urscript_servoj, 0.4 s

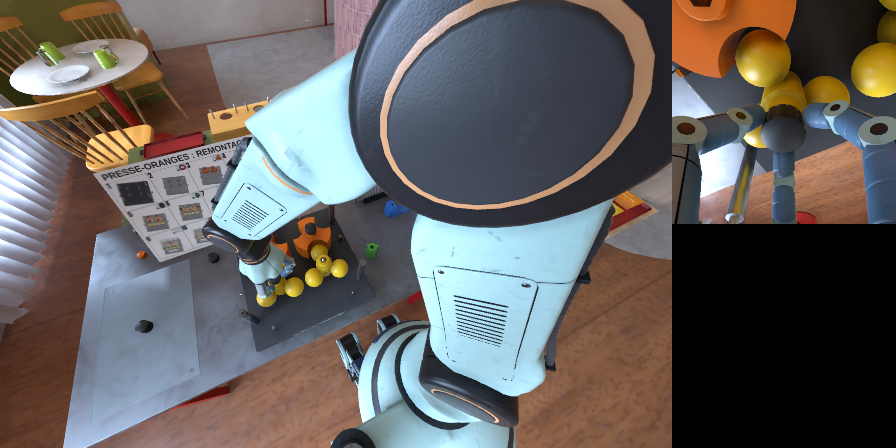R joints -42 12 124 -10 38 -163, 273 257 936, 0 0 -100, -85 -53 0, 35, tips 0 -25 147, 22 13 147, -22 13 146. Torso joints 255. Base. Camera 38 183 1489, 49 -21 -85, -38 -92 0
servoj([-0.7292, 0.2180, 2.1568, -0.1661, 0.6587, -2.8439])
rq_move(193)
set_thumb([0.000, -0.025, 0.147])
set_index([0.022, 0.013, 0.147])
set_middle([-0.022, 0.013, 0.146])
set_torso([0.255])
set_base([0.000, 0.000, 0.0000])

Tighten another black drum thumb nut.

rq_move(231)
set_thumb([0.000, -0.018, 0.144])
set_index([0.015, 0.009, 0.144])
set_middle([-0.015, 0.008, 0.144])
